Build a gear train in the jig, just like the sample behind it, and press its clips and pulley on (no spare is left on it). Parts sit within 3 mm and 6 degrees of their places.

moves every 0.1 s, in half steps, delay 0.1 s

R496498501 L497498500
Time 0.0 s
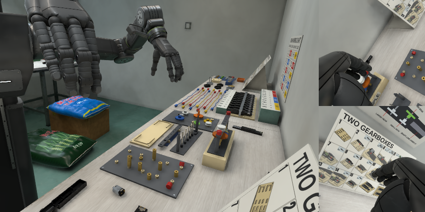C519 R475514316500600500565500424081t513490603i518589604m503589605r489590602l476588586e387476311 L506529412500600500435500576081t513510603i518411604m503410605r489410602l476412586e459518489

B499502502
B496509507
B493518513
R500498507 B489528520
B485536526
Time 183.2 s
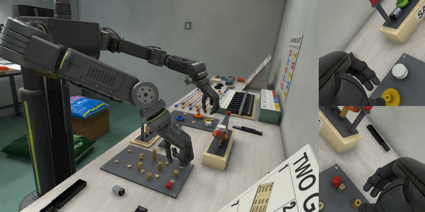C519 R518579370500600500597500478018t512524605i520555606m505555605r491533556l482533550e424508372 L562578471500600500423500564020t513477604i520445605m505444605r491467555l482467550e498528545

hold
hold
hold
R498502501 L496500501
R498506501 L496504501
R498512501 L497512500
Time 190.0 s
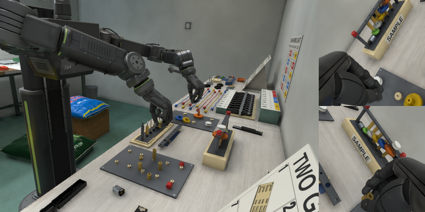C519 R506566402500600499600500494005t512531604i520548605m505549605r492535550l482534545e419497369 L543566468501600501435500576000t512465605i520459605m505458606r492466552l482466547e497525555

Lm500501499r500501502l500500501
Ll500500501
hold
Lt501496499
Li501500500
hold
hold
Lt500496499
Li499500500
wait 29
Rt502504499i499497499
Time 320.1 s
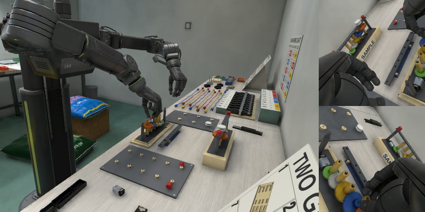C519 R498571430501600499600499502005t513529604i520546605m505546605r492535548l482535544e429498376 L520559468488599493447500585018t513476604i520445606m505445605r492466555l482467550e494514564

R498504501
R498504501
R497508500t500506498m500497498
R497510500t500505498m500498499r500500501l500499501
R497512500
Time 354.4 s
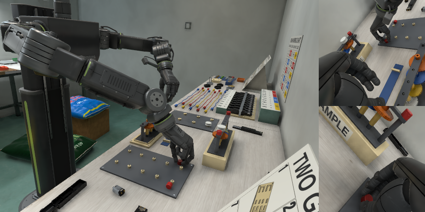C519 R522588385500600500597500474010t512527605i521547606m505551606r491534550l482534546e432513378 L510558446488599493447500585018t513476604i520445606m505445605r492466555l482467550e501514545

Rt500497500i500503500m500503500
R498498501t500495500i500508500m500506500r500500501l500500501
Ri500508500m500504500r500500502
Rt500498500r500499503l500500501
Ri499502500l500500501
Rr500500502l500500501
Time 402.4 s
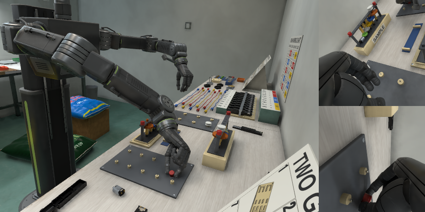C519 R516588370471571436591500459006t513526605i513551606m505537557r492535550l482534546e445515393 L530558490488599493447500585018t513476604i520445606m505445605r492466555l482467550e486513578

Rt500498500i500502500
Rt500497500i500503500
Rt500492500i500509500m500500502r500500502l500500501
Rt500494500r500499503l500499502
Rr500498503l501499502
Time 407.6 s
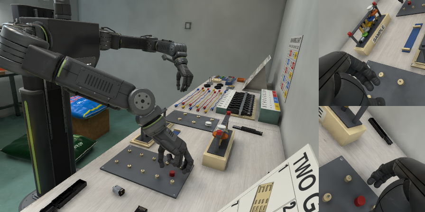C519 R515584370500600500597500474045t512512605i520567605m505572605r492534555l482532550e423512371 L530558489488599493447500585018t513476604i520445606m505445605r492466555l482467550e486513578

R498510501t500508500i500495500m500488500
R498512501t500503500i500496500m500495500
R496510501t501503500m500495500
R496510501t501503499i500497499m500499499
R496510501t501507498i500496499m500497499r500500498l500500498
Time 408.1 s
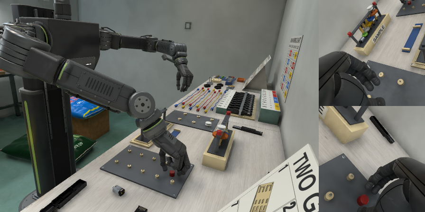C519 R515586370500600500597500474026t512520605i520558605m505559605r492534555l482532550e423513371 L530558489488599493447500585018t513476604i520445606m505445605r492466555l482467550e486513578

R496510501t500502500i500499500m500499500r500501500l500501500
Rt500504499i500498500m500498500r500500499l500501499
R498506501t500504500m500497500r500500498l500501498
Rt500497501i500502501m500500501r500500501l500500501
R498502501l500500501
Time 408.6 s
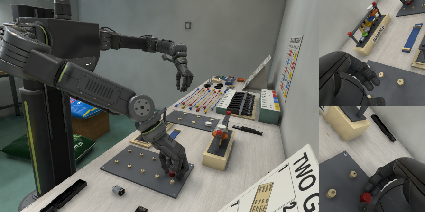C519 R515588370500600500597500474016t513527603i520555605m505556605r492534553l482534548e423514371 L530558489488599493447500585018t513476604i520445606m505445605r492466555l482467550e486513578

Rr500500502
Ri500501500l500500501
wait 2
R498500501
Rt500504500i500496500m500496500
Rt500506500i500494500m500494500
Rt500506500i500494500
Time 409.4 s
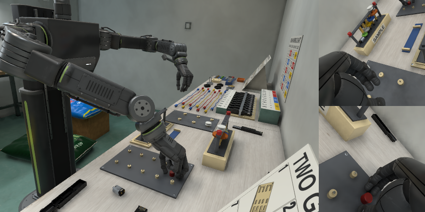C519 R515588370500600500597500474021t513523605i520556606m505556606r492534556l482533550e424515371 L530558489488599493447500585018t513476604i520445606m505445605r492466555l482467550e486513578

Rt500506500i500494500m500494500
Rt500506500i500494500m500494500
Rt500506499i500494499m500494499
Rt500504499i500498499m500498499
Rt500509497i499497499m500497498r500500499l500500499
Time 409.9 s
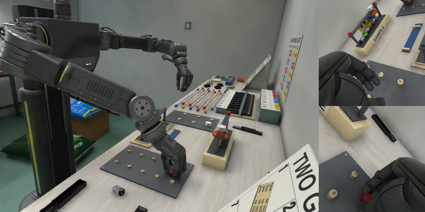C519 R515588370500600500597500474009t513527606i520549606m505549606r492534556l482533550e424515371 L530558490488599493447500585018t513476604i520445606m505445605r492466555l482467550e486513577

Rt501511497i499496499m500496498r500500497l500500498
Rl501500498
R498496501i499495498m500495498l501500498
R498492501r500500498l501500498
R498486501
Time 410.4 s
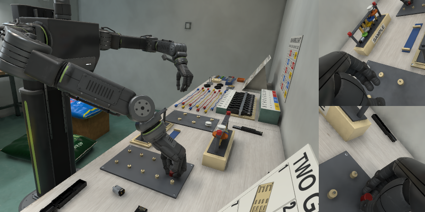C519 R515588370500600500597500474008t513528605i520549606m506549606r492534553l483533548e424515371 L530558489488599493447500585018t513476604i520445606m505445605r492466555l482467550e486513577

R497480500
R496482501m499495498r500500498l500500498
hold
hold
hold
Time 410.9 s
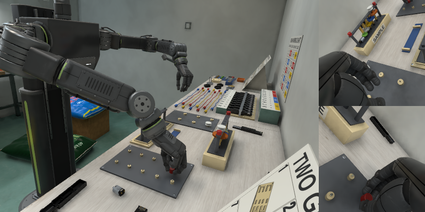C519 R515586370500600500597500474008t513528605i520549606m505549606r492534550l482533545e423513371 L530558489488599493447500585018t513476604i520445606m505445605r492466555l482467550e486513578

Rr500501499l500501499
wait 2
R498496501
R498492504r499501499
R498486507
R497478510
R496470515
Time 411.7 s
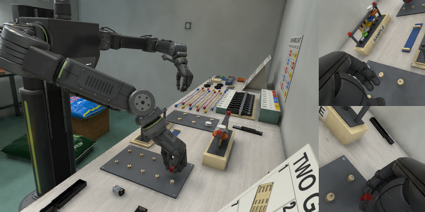C519 R515584371500600500597500474008t513528605i520549606m505549606r491535548l482534544e423513371 L530558489488599493447500585018t513476604i520445606m505445605r492466555l482467550e486513578

R497462520
R496454525
R494448532
R494444542
R492446550
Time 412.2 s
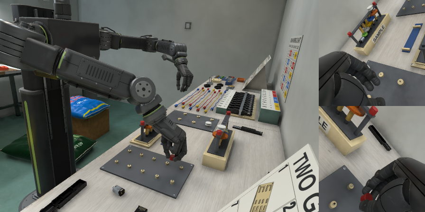C519 R515577375500600500597500474008t513528605i520549606m505549606r491535548l482534544e422509370 L530558489488599493447500585018t513476604i520445606m505445605r492466555l482467550e486513578

R493454562500496500500
R495464571
R496474580501492502500
R497482587501492502500
R495486591501492502500
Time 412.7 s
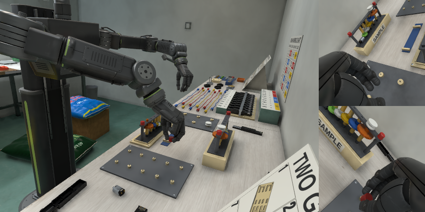C519 R514569388500600500597500476008t513528605i520549606m505549606r491535548l482534544e422504370 L530558489488599493447500585018t513476604i520445606m505445605r492466555l482467550e486513578

R494488594500492500500e526486518
R494490594500492500500e528486521
R494490594500492500500
R492492593500492500500
R493490592500492500500
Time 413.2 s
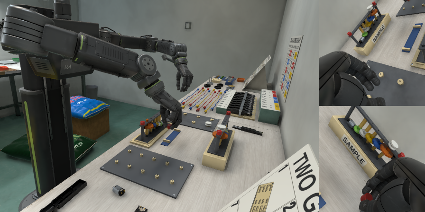C519 R514567405500600500598500481008t513528605i520549606m505549606r491535548l482534544e426502373 L530558490488599493447500585018t513476604i520445606m505445605r492466555l482467550e486513577

R492488590500490500500
R493488592502490499500
R494488589502490499500
R493490592502492499500
R494490589501492502500t500510497
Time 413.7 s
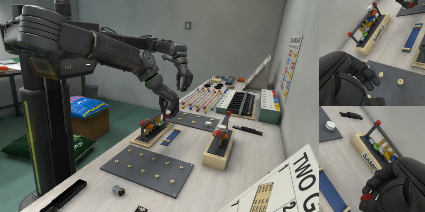C519 R513565423500600500599500488008t513528605i520549606m505549606r491535548l482534544e432500378 L530558490488599493447500585018t513476604i520445606m505445605r492466555l482467550e486513577

R493488592501492502500
R494488594500492500500
R494488594502492499500
R496494592
R496498590500496500500
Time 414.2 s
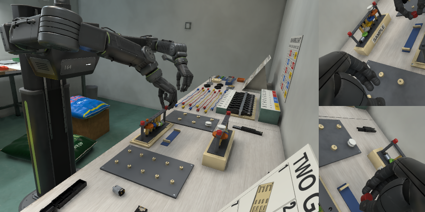C519 R512563441500600500600500493008t513529605i520549605m505549606r491535548l482534544e439499386 L530558490488599493447500585018t513476604i520445606m505445605r492466555l482467550e486513577

R496504582500496500500
R497506574
R496508562
R498510551
R498514534
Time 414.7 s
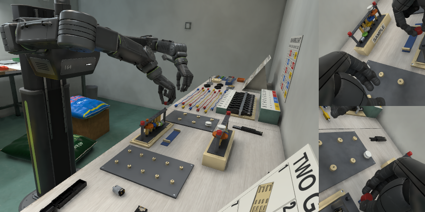C519 R512565456500600500600500495008t512529605i520549605m505549606r491535548l482534544e446500395 L530558490488599493447500585018t513476604i520445606m505445605r492466555l482467550e486513577

R499518518
R498518507
R497514502
hold
R497504500
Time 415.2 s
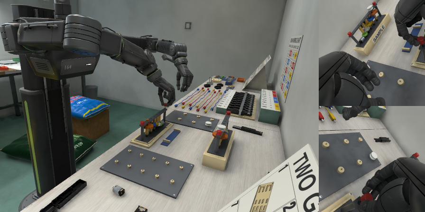C519 R512568459500600500600500495008t512529605i520549605m505549606r491535548l482534544e448502399 L530558490488599493447500585018t513476604i520445606m505445605r492466555l482467550e486513577

hold
hold
hold
hold
R494498499499500496500
R493498500497500492500
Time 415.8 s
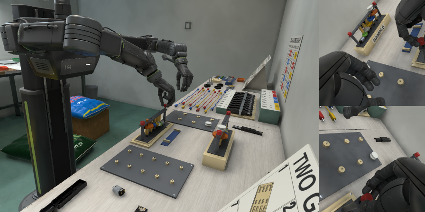C519 R512568459500600500600500495008t512529605i520549605m505549606r491535548l482534544e448503399 L530558490488599493447500585018t513476604i520445606m505445605r492466555l482467550e486513577

hold
R494500499
R494502499
R496504498
R496504498
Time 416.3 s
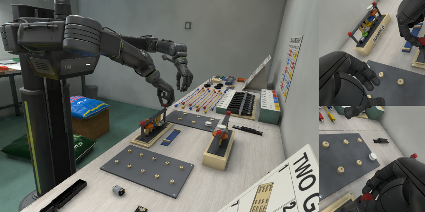C519 R511568459503600499600497495008t512529605i520549605m505549606r491535548l482534544e448503398 L530558490488599493447500585018t513476604i520445606m505445605r492466555l482467550e486513577

R496506498
hold
R497506500
R497504500
R497504500
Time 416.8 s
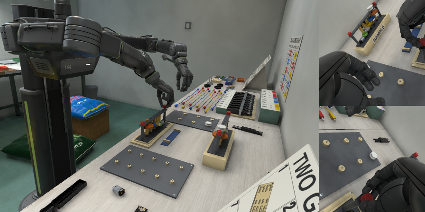C519 R511570459503600499600497495008t512529605i520549605m505549606r491535548l482534544e448503398 L530558490488599493447500585018t513476604i520445606m505445605r492466555l482467550e486513577

hold
hold
R497500500
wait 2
R497500500
Rt501507498i499497499m500496498
R497500500t500503500i500499500m500499500
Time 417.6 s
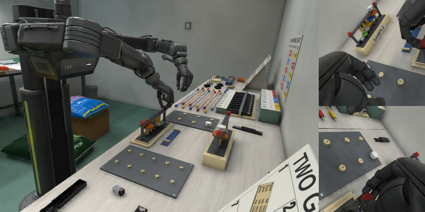C519 R511570459503600499600497495008t512529605i520549606m505549606r491535548l482534544e448504398 L530558490488599493447500585018t513476604i520445606m505445605r492466555l482467550e486513577

Rt500499500i500501500m500501500
Rt500499500i500501500m500501500
Rt500498500i500502500m500502500
Rt500498500i500502500m500502500
Rt500495499i500506499m500506499r500500501l500500501
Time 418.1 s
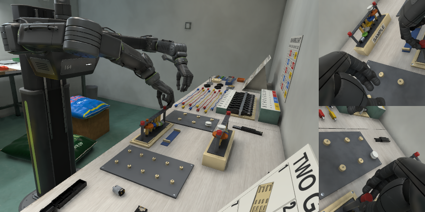C519 R511570459503600499600497495012t512527605i520551606m505552606r491535548l482534544e448504398 L530558490488599493447500585018t513476604i520445606m505445605r492466555l482467550e486513577

Rm500505499l500499503
Ri500504500r500499505
Rm500501500l500500503
Rr500500503l500500502
Rr500500502
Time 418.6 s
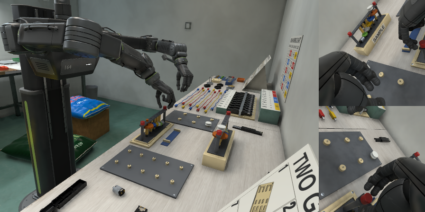C519 R511570459503600499600497495022t512522604i520557605m505557605r491534553l482534547e448504398 L530558490488599493447500585018t513476604i520445606m505445605r492466555l482467550e486513577

Rr500500502l500500501
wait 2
R497492500t500501500l501500501
R497486500
R500478500502502503500
R500478500502502506500l500499501
hold
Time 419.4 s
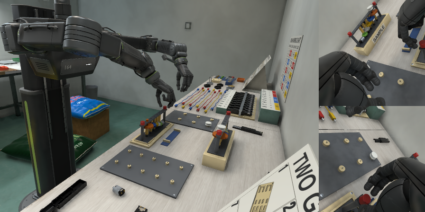C519 R511569459503600499600497495021t512523604i520557606m505557605r491534555l482534549e448503398 L530558490488599493447500585018t513476604i520445606m505445605r492466555l482467550e486513577

R499490498
R499496498501500502500
hold
hold
Rt500502500i500497500m500497500
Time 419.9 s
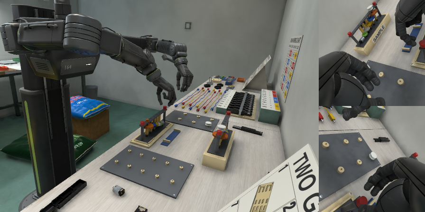C519 R511567459500600500600500494021t512523604i520557606m505557605r491534555l482533550e448502399 L530558490488599493447500585018t513476604i520445606m505445605r492466555l482467550e486513577

Rt500504500i500494500m500495500
Rt500504500i500494500m500495500
Rt500504500i500494500m500495500
Rt500504500i500494500m500495500
Rt500504500i500494500m500495500
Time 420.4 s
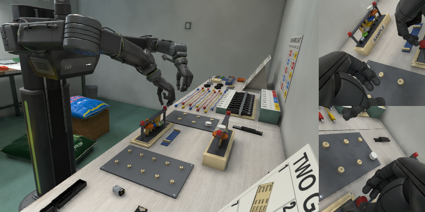C519 R511567459500600500600500494010t512527604i520550606m505550605r491534555l482533550e448502399 L530558490488599493447500585018t513476604i520445606m505445605r492466555l482467550e486513577

Rt500504500i500493500m500495500
Rt500504500m500495500
Rt500504500m500495500
Rt500504500
Rm500499500
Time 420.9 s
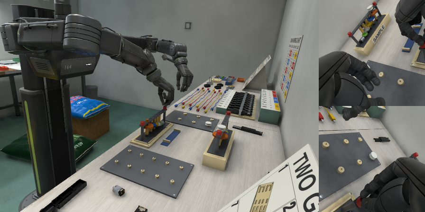C519 R511567459500600500600500494000t513533604i520542606m505543606r491534555l482533550e448502399 L530558490488599493447500585018t513476604i520445606m505445605r492466555l482467550e486513577

Rt501506498i499496499m500497498l500500499
Rt501513495i498493497m500493496r500500498l501500498
Rt502520490i497489495m499489494
Rt503521490i497490495r500500498l501500498
Rt502515494i497495498m499493497r500500498l501500498
Rt503517492i498494497m499492495r500500498
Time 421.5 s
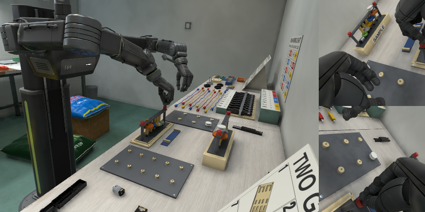C519 R511567459500600500600500494000t512537603i519538604m505540604r491534553l482533548e448502399 L530558490488599493447500585018t513476604i520445606m505445605r492466555l482467550e486513577

R496502498r500500498l500500498
R496510498m499492495r500500498l500500498
R496516498t503516493m501492496r500500498l500500498
R497520500t502515493m501493496r500500498
R497520500t502512494i496495497m500494496r500501498l500501499
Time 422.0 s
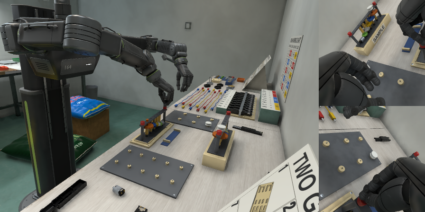C519 R511568459500600500600500494000t513541602i521538604m504539604r492534550l482533545e448503398 L530558490488599493447500585018t513476604i520445606m505445605r492466555l482467550e486513577

R499522498t501508496i496496498m501497498
R499520496t502510495i496493497m501497498l500501499
R499522496r500501499l500501499 L500500497
R500522493i498491496
R498524491r500501499l500501499
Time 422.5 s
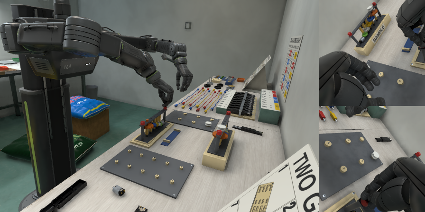C519 R511569460501600500600499494000t511547599i518540605m504534600r492535548l482534544e448504399 L530558490488599493447500585018t513476604i520445606m505445605r492466555l482467550e486513577

Rm500499500
R496522495t503505497
R495520496i497495497m499503503
R495522496m499503503
Rt502504498
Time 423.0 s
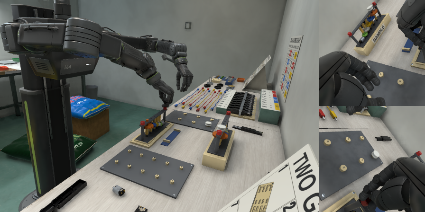C519 R511571459500600500600500494000t513550598i521537603m505531597r492536547l482535543e448504399 L530558490488599493447500585018t513476604i520445606m505445605r492466555l482467550e486513577

R495524496
hold
R495524496
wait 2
R498506497
R496510495
R496508495
R495504496
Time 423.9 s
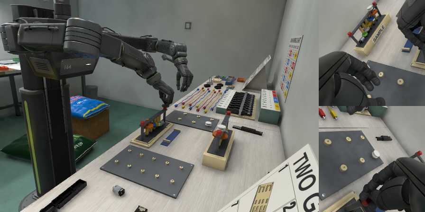C519 R511571459500600500600500494000t513551598i520537603m505531596r492536547l482535543e449505399 L530558490488599493447500585018t513476604i520445606m505445605r492466555l482467550e486513577

R495498496
R495494496
R495490496m500501503
R496486495m500501502
R496482498
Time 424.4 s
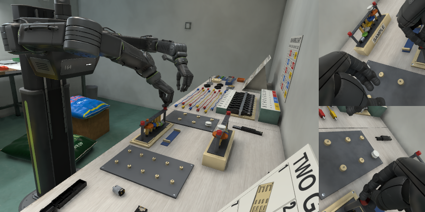C519 R511570459500600500600500494000t514550598i521538603m504533600r492536547l482535543e448504399 L530558489488599493447500585018t513476604i520445606m505445605r492466555l482467550e486513577

R496482498
R497486500t499497501i497499500m500505502r500500501l500500501
Rt498483505i499509502m501514504r500498503l500499503
Rt498474506i500516502m502518504r500499505l501497505
Rt499473506i501516501m501521505r500499504l501498505
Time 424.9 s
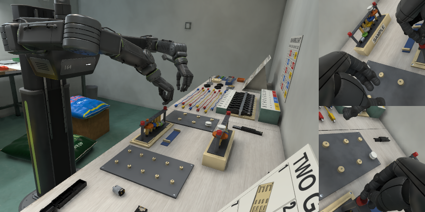C519 R511567459500600500600500494000t513548598i519541604m504534599r492535549l482534545e448502398 L530558489488599493447500585018t513476604i520445606m505445605r492466555l482467550e486513577

R497498500i501513502
Ri501514503m501521508r500500502l500500502
hold
Rm501519508r500500502l500500501
Rm501518508
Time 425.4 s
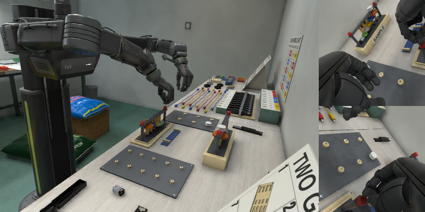C519 R511567459500600500600500494000t514541599i520549604m504541599r492534554l482533549e448502398 L530558489488599493447500585018t513476604i520445606m505445605r492466555l482467550e486513577

Rm500508502
Rm500502501r500500501
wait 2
R499504498
R502510499
R502516499
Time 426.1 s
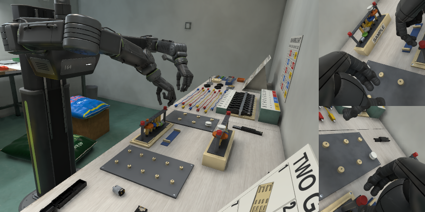C519 R511567459500600500600500494022t512522604i520556606m505557605r492534555l482533550e448502398 L530558489488599493447500585018t513476604i520445606m505445605r492466555l482467550e486513577

R500516497
R499514498
R497510500
R497506500
R497504500
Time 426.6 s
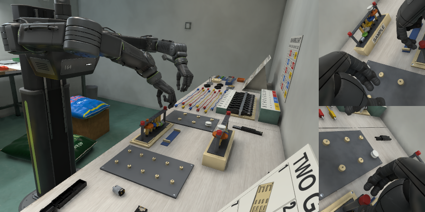C519 R512570459500600500600500494022t512522604i520556606m505557605r492534555l482533550e448504399 L530558489488599493447500585018t513476604i520445606m505445605r492466555l482467550e486513577

hold
Rt500503500i500496500m500498500
Rt500506500i500494500m500495500
Ri500494500
Rt500505500i500494500m500495500
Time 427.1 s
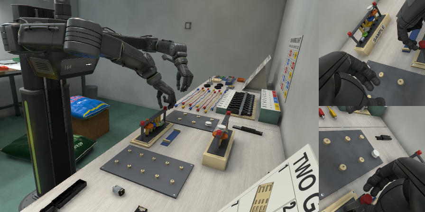C519 R512571459500600500600500494017t512524604i520553606m505555605r492534555l482533550e448504399 L530558489488599493447500585018t513476604i520445606m505445605r492466555l482467550e486513577

Rt500502500i500494500m500495500
Rt500499500i500493500m500495500
Rt500501500i499497499m500499500
Rt501507498i499497498m500499499r500500499
Rt501511497i499497498m500498498r500500497l500500498
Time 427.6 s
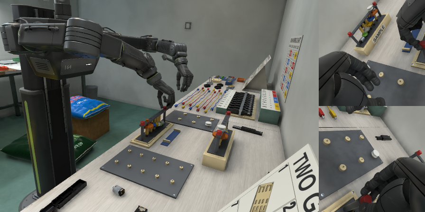C519 R512571459500600500600500494010t512525605i521546607m505549606r492534555l482533550e448504399 L530558490488599493447500585018t513476604i520445606m505445605r492466555l482467550e486513577

Rt501508498i499498499m500499499
Ri499497499
Rm500498499r500500498l501501498
Ri499496499r500500498
hold
Rr500501498l500501499
R496496498i499496498
R496494498l500500499
Rt500507498m500497499l500500499
